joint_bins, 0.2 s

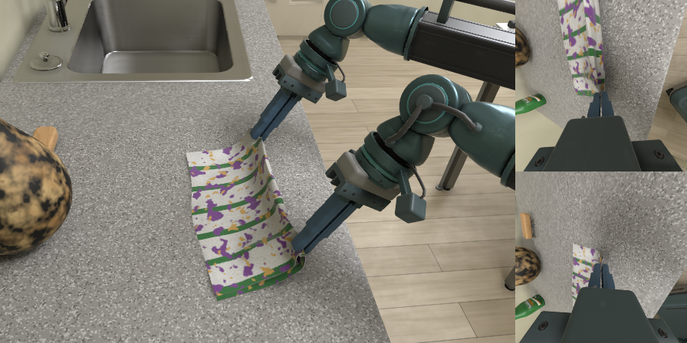R joints -7 144 155 24 -68 41, 824 16 48, 33 41 -85, -53 -67 -53, 3. L joints -11 31 75 -29 -75 -24, 629 174 49, 33 41 -85, -53 -66 -53, 2. Torso joints 672. Camera 457 548 515, 43 -63 -65, -79 -61 6

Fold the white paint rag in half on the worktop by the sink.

126 130 130 111 115 135 0 131 130 130 148 120 121 0 128
